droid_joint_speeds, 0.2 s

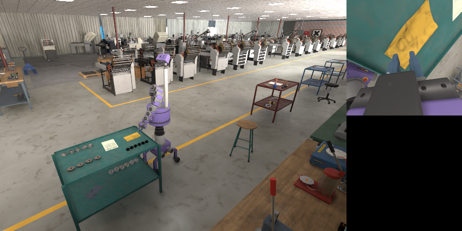R joints -31 17 -25 31 -35 2 47, 459 167 76, 44 -32 -84, 72 -42 55, 25. Torso joints 154. Base. Camera 1507 1948 1256, -61 -66 -43, -73 68 0

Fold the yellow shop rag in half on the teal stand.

[0.31, -0.09, 0.49, -0.01, -0.72, -0.03, -0.85, 0.74, 0.000, 0.000, 0.000, 0.00]
